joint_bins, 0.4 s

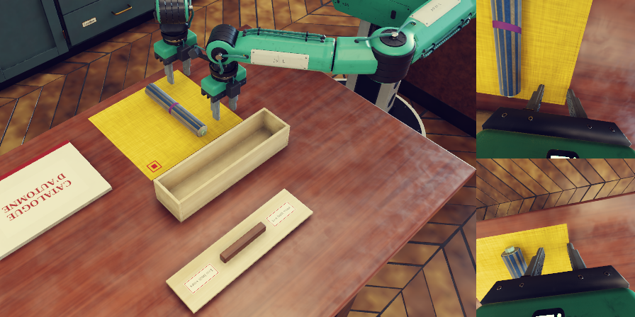R joints 98 56 -106 99 -88 80 -36, 599 -345 26, 1 0 -100, -98 21 -1, 46. L joints 86 -8 -89 57 86 -89 -37, 638 -158 26, 0 0 -100, -98 21 0, 46. Torso joints 452. Camera 1382 396 922, -53 -36 -76, -57 82 1

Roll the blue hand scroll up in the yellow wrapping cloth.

126 127 128 127 127 126 128 106 126 127 127 126 127 129 127 107 128
